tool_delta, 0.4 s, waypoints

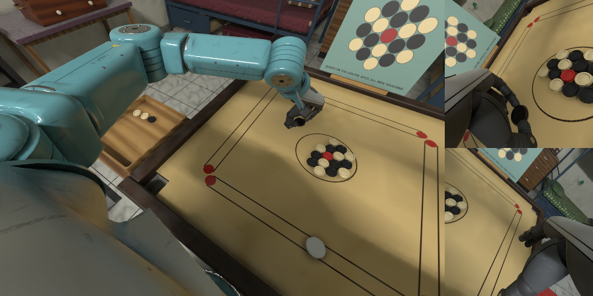R 398 272 50, 0 100 0, 67 0 74, 96, tips 15 -12 123, 21 106 124, 4 106 125. L 216 374 358, 0 100 1, -89 1 -45, 15, tips 17 -26 107, 18 -66 108, 7 -45 65. Camera 1142, 0 81 59, 100 0 0

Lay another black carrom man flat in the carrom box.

R500500500500500500500 L395626498499500519496t500498499i501504498m500500501
